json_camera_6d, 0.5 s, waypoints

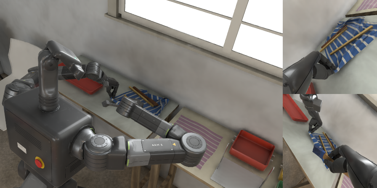R -47 103 1253, 1 66 75, 23 -74 64, 0, tips 30 49 121, 25 59 127, 6 46 123, -10 43 56, -22 42 51. L -168 9 1452, -9 77 63, -81 31 -50, 0, tips 16 -41 125, 27 -49 125, 5 -46 126, -10 -43 56, -22 -42 51. Base. Camera 1757, 7 -77 -64
{"right": {"position": [-0.047, 0.103, 1.253], "rotation": [-0.972, -0.167, 0.162, 0.233, -0.735, 0.637], "gripper": 0.000, "thumb": [0.030, 0.049, 0.121], "index": [0.025, 0.059, 0.127], "middle": [0.006, 0.046, 0.123], "ring": [-0.010, 0.043, 0.056], "little": [-0.022, 0.042, 0.051]}, "left": {"position": [-0.168, 0.009, 1.452], "rotation": [0.580, 0.551, -0.600, -0.810, 0.311, -0.497], "gripper": 0.000, "thumb": [0.016, -0.041, 0.125], "index": [0.027, -0.049, 0.125], "middle": [0.005, -0.046, 0.126], "ring": [-0.010, -0.043, 0.056], "little": [-0.022, -0.042, 0.051]}, "base": [0.000, 0.000, 0.000]}

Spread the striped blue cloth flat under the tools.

{"right": {"position": [-0.047, 0.103, 1.253], "rotation": [-0.975, -0.160, 0.154, 0.222, -0.737, 0.639], "gripper": 0.000, "thumb": [0.021, 0.077, 0.104], "index": [0.018, 0.030, 0.113], "middle": [0.005, 0.041, 0.120], "ring": [-0.010, 0.043, 0.057], "little": [-0.021, 0.041, 0.051]}, "left": {"position": [-0.196, 0.020, 1.443], "rotation": [0.577, 0.548, -0.605, -0.812, 0.307, -0.496], "gripper": 0.000, "thumb": [0.019, -0.071, 0.110], "index": [0.019, -0.036, 0.119], "middle": [0.005, -0.034, 0.118], "ring": [-0.010, -0.043, 0.055], "little": [-0.021, -0.042, 0.051]}, "base": [0.000, 0.000, 0.000]}
